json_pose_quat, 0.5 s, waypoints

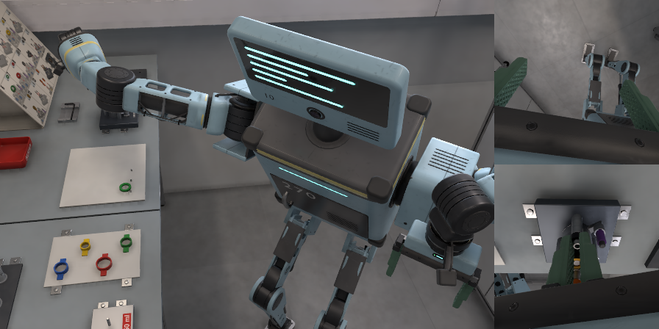R 56 -804 87, -14 15 -98, -58 -81 -4, 9. L 319 292 244, 0 0 -100, 0 -100 0, 110. Base. Camera 909 260 951, -65 -38 -66, -53 85 3
{"right": {"position": [0.056, -0.804, 0.087], "rotation": [0.051, -0.948, 0.300, 0.092], "gripper": 0.009}, "left": {"position": [0.319, 0.292, 0.244], "rotation": [0.000, 1.000, 0.000, 0.000], "gripper": 0.110}, "base": [0.000, 0.000, 0.000]}

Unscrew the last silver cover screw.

{"right": {"position": [0.056, -0.805, 0.086], "rotation": [0.034, -0.883, 0.458, 0.098], "gripper": 0.024}}
